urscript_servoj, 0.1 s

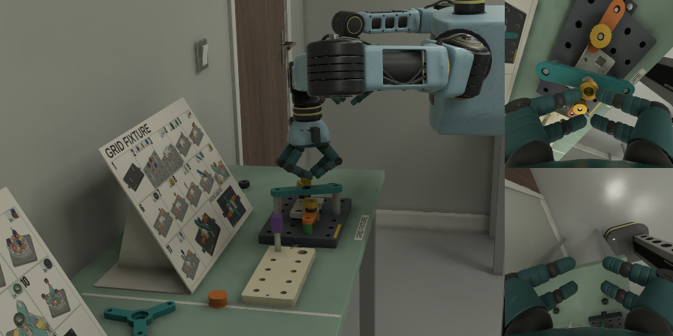R joints 98 92 -95 130 92 -92 -128, 349 -347 150, 0 0 -100, -97 25 0, 30, tips 19 -23 109, 19 23 109, -19 23 109, -19 -22 109. L joints 103 50 -109 127 -88 80 -72, 362 158 104, -3 4 -100, -84 -54 0, 14, tips 19 15 110, 19 -16 109, -19 -10 106, -19 10 106. Torso joints 728. Base. Camera 89 1582 596, 26 -92 -30, -97 -25 -5
servoj([1.7123, 1.6065, -1.6585, 2.2638, 1.6023, -1.6106, -2.2271]) # right
rq_move(187) # right
set_thumb([0.019, -0.023, 0.109]) # right
set_index([0.019, 0.023, 0.109]) # right
set_middle([-0.019, 0.023, 0.109]) # right
set_ring([-0.019, -0.022, 0.109]) # right
servoj([1.7919, 0.8781, -1.9106, 2.2184, -1.5432, 1.3985, -1.2591]) # left
rq_move(222) # left
set_thumb([0.019, 0.015, 0.110]) # left
set_index([0.019, -0.016, 0.109]) # left
set_middle([-0.019, -0.010, 0.106]) # left
set_ring([-0.019, 0.010, 0.106]) # left
set_torso([0.728])
set_base([0.000, 0.000, 0.0000])

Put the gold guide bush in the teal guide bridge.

set_index([0.019, 0.024, 0.109]) # right
set_middle([-0.019, 0.023, 0.108]) # right
servoj([1.7813, 0.8779, -1.9186, 2.2161, -1.5581, 1.3890, -1.2590]) # left
rq_move(255) # left
set_thumb([0.019, 0.011, 0.108]) # left
set_index([0.019, -0.010, 0.106]) # left
set_base([0.000, 0.000, 0.0002])
